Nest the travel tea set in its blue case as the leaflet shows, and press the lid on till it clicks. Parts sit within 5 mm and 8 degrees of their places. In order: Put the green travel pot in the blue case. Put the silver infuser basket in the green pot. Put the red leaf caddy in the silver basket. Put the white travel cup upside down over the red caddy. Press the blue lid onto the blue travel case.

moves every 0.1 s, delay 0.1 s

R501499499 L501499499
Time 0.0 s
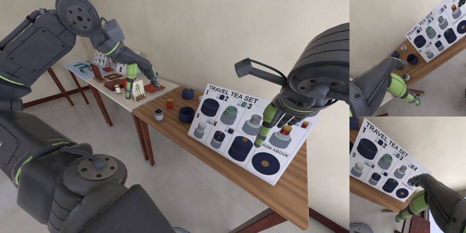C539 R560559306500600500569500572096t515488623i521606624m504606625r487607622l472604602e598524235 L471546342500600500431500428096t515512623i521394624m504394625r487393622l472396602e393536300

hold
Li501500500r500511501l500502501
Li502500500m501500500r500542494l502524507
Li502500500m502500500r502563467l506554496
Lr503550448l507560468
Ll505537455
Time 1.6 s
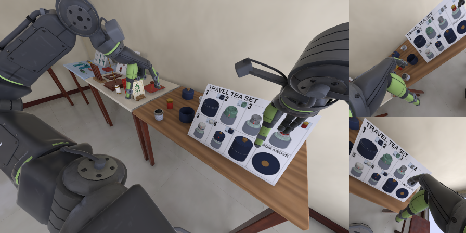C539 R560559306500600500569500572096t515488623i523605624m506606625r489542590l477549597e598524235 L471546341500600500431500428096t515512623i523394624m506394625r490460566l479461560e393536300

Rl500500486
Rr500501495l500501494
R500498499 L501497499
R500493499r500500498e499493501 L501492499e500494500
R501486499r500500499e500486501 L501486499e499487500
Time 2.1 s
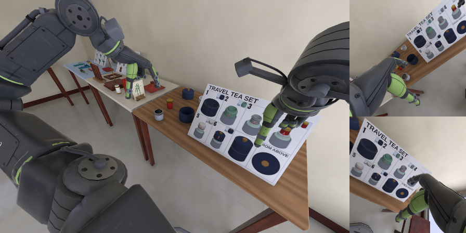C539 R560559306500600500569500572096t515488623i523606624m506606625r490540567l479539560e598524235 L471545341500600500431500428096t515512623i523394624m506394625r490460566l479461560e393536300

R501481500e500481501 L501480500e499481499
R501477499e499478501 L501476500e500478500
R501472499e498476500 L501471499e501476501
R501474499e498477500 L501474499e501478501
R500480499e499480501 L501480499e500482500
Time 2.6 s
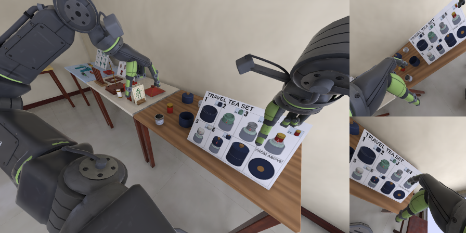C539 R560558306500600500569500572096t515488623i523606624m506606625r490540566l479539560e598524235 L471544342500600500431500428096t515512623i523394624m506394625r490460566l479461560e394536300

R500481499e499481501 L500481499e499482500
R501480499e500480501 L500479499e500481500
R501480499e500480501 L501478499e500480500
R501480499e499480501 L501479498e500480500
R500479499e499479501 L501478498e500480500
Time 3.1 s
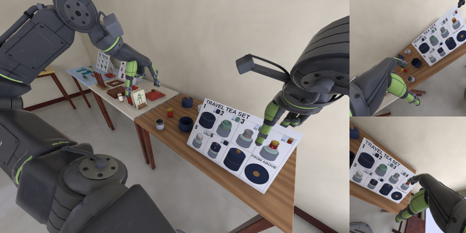C539 R560558306500600500569500572096t515488623i523606624m506606625r490540566l479539560e598523235 L471544342500600500431500428096t515512623i523394624m506394625r490460566l479461560e394535300

R500478499e499479501 L501478499e500480500
R500479499e499480501 L501479499e500481500
R501481499e500481501 L500481499e499482500
R501481499e500480501 L500481499e499482499
R501484498e501482501 L501484499e498483499
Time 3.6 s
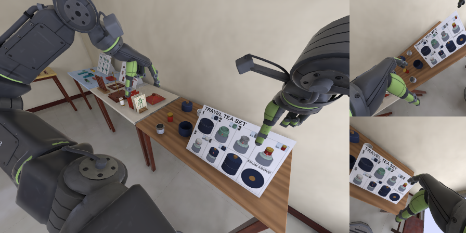C539 R560558306500600500569500572096t515488623i523606624m506606625r490540566l479539560e598524235 L471544342500600500431500428096t515512623i523394624m506394625r490460566l479461560e394537300

R500490498e501488501 L501489498e498488499
hold
hold
hold
hold
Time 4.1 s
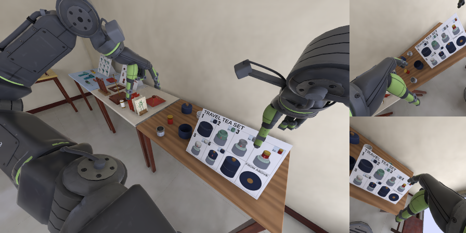C539 R560560306500600500569500572096t515488623i523606624m506606625r490540566l479539560e598524235 L471546341500600500431500428096t515512623i523394624m506394625r490460566l479461560e393536300

hold
B501501501
B508507505
B518516513
B528526521
B536534526
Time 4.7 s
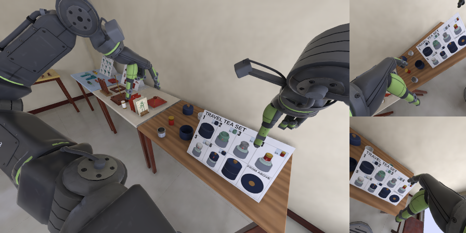C538 R560559307500600501569500572096t515488623i523606624m506606625r490540566l479539560e598524238 L470545342500600501431501428096t515512623i523394624m506394625r490460566l479461560e393537303

B541538529
B543539530
B540537529
B534532525
B526524519
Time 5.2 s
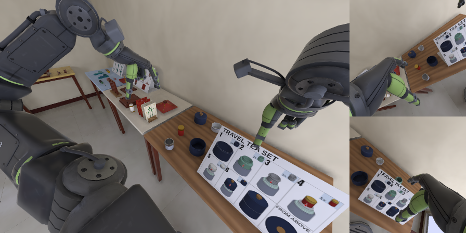C539 R560560306500600499569501572096t515488623i523606624m506606625r490540566l479539560e598524234 L470546341500600500431500428096t515512623i523394624m506394625r490460566l479461560e393536298

B516515511
R501497494 B507506505
B508506506
B519512513
B532521521
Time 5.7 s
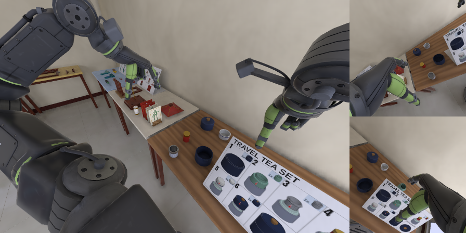C539 R560559305500600500569500572096t515488623i523606624m506606625r490540566l479539560e599524234 L471546340500600500431500428096t515512623i523394624m506394625r490460566l479461560e393536299

B541527526
B546532530
B548533531
B545530529
B538526525
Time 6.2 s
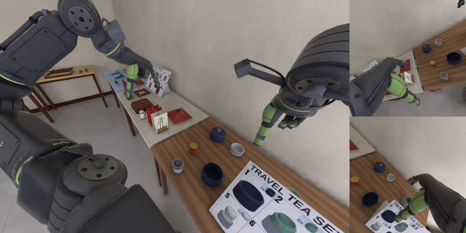C539 R560560306500600499569501572096t515488623i523606624m506606625r490540566l479539560e597524234 L471546342500600499431499428096t515512623i523394624m506394625r490460566l479461560e393536299

B529520520
B517512512
hold
hold
R510506490500503500500t500502501i500497501m500498500e502496494 B500500500
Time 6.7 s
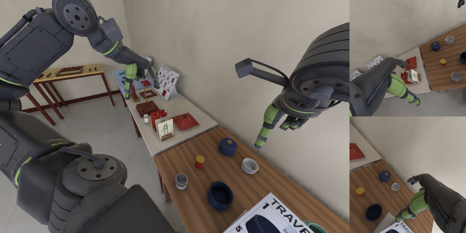C539 R560560304500600499569501572096t515488623i523606624m506606625r490540566l479539560e598523232 L470546340500600500431500428096t515512623i523394624m506394625r490460566l479461560e393536297

R522516490500506500500t500510501i500492501m500489500e508497487
R530526492500510500500t500510501e512506487
R532532491500514500500i501495500m500495500
R531535489500516500500t500504501m500498500
R529536489500517499500t500501500i500498500
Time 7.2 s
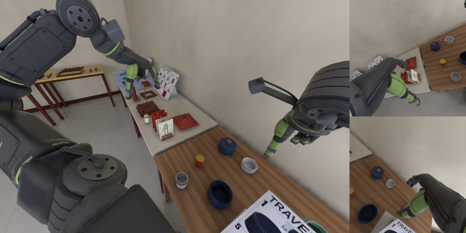C539 R571570301500600500579500561084t515498624i523597625m506596625r490540566l479539560e604526228 L471546342500600500431500428096t515512623i523394624m506394625r490460566l479461560e393536300

R526536491500518499500
R523536493500518500500t500499500
R523534492500518500500
R524533490500518499500
R524531487500517499500e503506498
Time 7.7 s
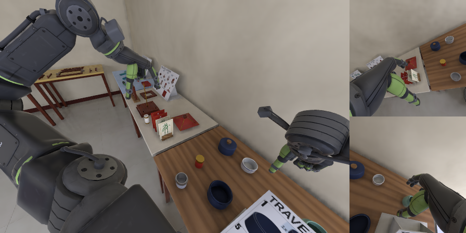C539 R585589298500600500594500534082t515498625i523595625m506595625r490540566l479539560e608536228 L471546341500600500431500428096t515512623i523394624m506394625r490460566l479461560e393536300

R525529484500517499500e503503496
R526525481500518500500e505508494
R526524478500518500500
R527523475500517499500
R528522472500517499500
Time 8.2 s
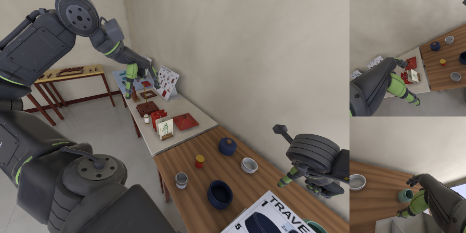C539 R598605290501600499600499501082t515498625i523595625m506595625r490540566l479539560e611541225 L471546341500600500431500428096t515512623i523394624m506394625r490460566l479461560e393536300

R529521469500518500500
R531522467500517500500
R531524467500515500500
R529527468500513500500
R522529474500508499500
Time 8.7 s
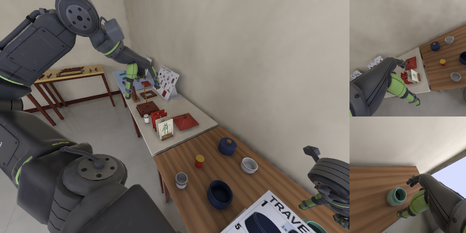C539 R616619273501600499594499466082t515498625i523595625m506595625r490540566l479539560e617549213 L471546342500600500431500428096t515512623i523394624m506394625r490460566l479461560e393536300

R515529481
R507526489
R502522495500500500500
R500512499
R500503499
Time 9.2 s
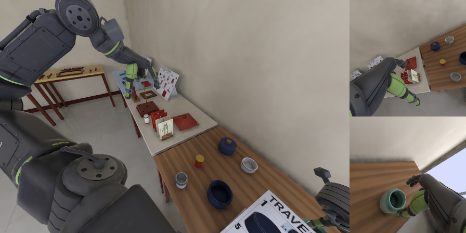C539 R624635264501600499591498460082t515498625i523595625m506595625r490540566l479539560e619556208 L470546342500600500431500428096t515512623i523394624m506394625r490460566l479461560e393536300

hold
hold
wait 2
R500498498
hold
hold
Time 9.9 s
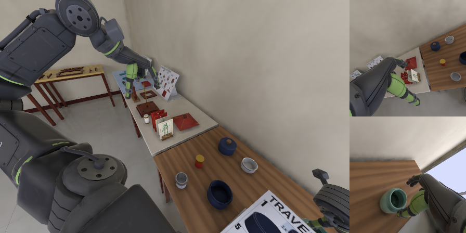C539 R624635264501600499591498460082t515498625i523595625m506595625r490540566l479539560e619557208 L470546342500600500431500428096t515512623i523394624m506394625r490460566l479461560e393536300

hold
R500503502
R499508505499500500500
R499513505
R499516503
R500514500
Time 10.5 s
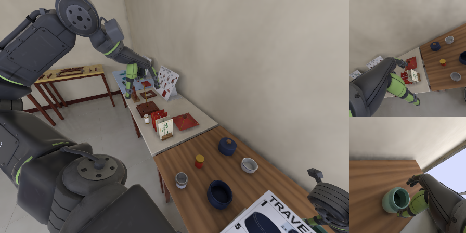C539 R623639266501600497591498460082t515498625i523595625m506595625r490540566l479539560e618559211 L470546342500600500431500428096t515512623i523394624m506394625r490460566l479461560e393536300

R500510499
R500504499
hold
hold
Rt500503500i500495500m500495500
hold
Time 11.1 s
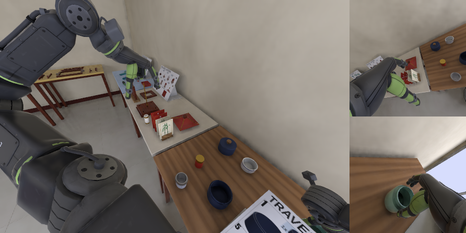C539 R623644266501600497591498460082t515498625i523595625m506595625r490540566l479539560e617561212 L470546342500600500431500428096t515512623i523394624m506394625r490460566l479461560e393536300

Rt500503500i500495500m500495500
Rt500503500i500495500m501495500
Ri500495500m501495500
Rt500503500i500495500m500495500
Rt500503500i500495500m500495500
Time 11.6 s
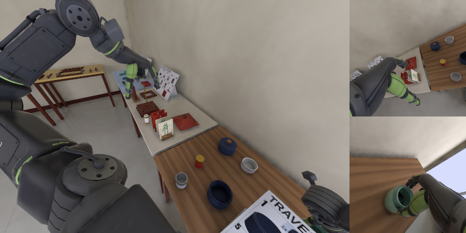C539 R623644266501600498591498460070t515503625i523588625m506588625r490540566l479539560e618561212 L470546342500600500431500428096t515512623i523394624m506394625r490460566l479461560e393536300

Ri500495500m500495500
Rt500503500i501500500m500495500
Rt500499500i500501500m500499500
Rt500506500i500496500m500497499r500500499l500500499
Rt500515499i499491499m500493498r500500497l501500497
R500498499t501522498i499489499m500489498
Rr500500497l501501497
R500497499t501523498i499488499m500488498r500500497l501500497
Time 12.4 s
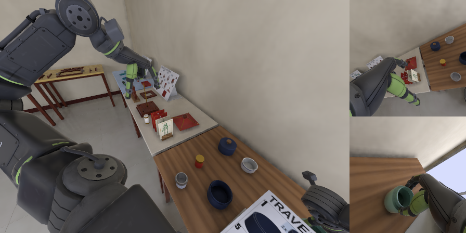C539 R623644266501600497591498460059t515507625i524582625m506581625r490540564l479539557e617561212 L470546342500600500431500428096t515512623i523394624m506394625r490460566l479461560e393536300

Rt501522498r500500497l500500498
R500497499r500500497l500500498
Rr500500497l500500498
R501497498
R500497498r500501498l500501498
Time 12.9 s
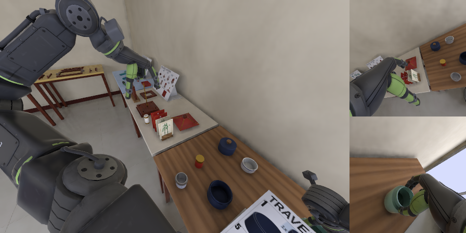C539 R623643266501600497591498460059t515507625i524581625m507581625r490540559l479540554e617561212 L470546342500600500431500428096t515512623i523394624m506394625r490460566l479461560e393536300

R500490499
R499478500500499500500
R496467508500495500500r499501499l500501499
R489463520500490500500
R482465530500486500500
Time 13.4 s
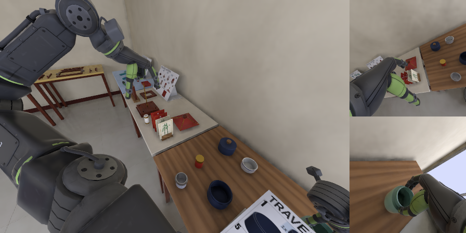C539 R623635268501600498593498463059t515507625i524581625m507581625r490541557l479541552e618557211 L470546342500600500431500428096t515512623i523394624m506394625r490460566l479461560e393536300

R478469537500484500500r500502499
R474473537500483500500
R471476534501482500500
R469479531501482500500e489485521
R468481529500482500500
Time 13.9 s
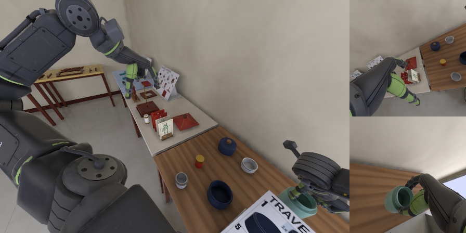C539 R610619286502600498600498492059t515507625i524581625m507581625r490543556l478541551e613548222 L470546342500600500431500428096t515512623i523394624m506394625r490460566l479461560e393536300

R465484526500481501500
R463487524500481501500
R460489520501482500500
R455490514501482500500
R451492506500482500500
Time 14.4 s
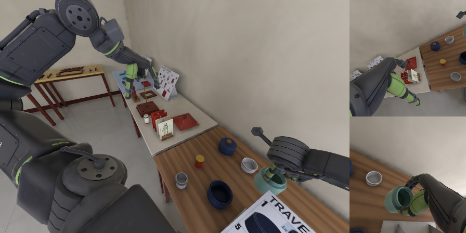C539 R590611301502600499596498527059t515507625i524581625m507581625r490543556l478541551e607543233 L471546341500600500431500428096t515512623i523394624m506394625r490460566l479461560e393536300

R449494499500483500500
R448498494500485501500
R448503491500488501500
R454512490500492500500
R464522491500496500500
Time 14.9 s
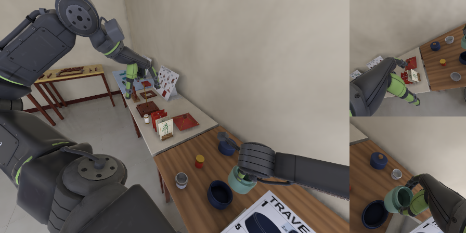C539 R562610301503600499584498555059t515507625i524581625m507581625r490543556l478541551e599541243 L471546341500600500431500428096t515512623i523394624m506394625r490460566l479461560e393536300

R477526493
R491524497
R499517498
R501507499
hold
